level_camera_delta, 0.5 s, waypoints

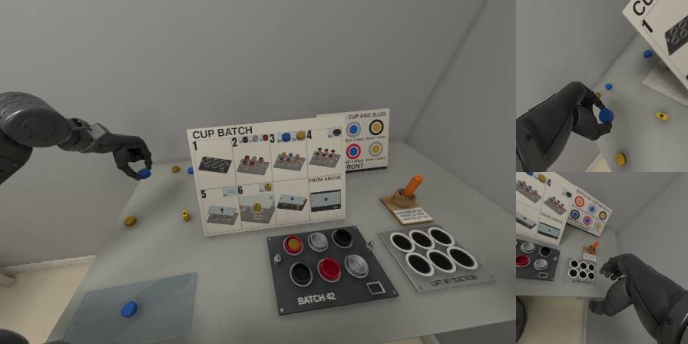R 356 157 41, 0 100 0, 29 0 96, 60, tips 15 10 124, 21 85 126, 4 85 125, -12 85 122, -27 83 111. L -335 295 369, 0 100 1, -23 1 -97, 16, tips 15 -24 124, 15 -65 125, 7 -45 62, -10 -43 56, -22 -41 51. Base. Camera 460, -3 65 76, 100 5 0

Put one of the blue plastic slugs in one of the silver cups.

R500499500500500500499t500500500i500500500m500500500r500500500l499503498 L536434429499506500485t501488497i501512497m500500500r500500500l501501501 B500500500
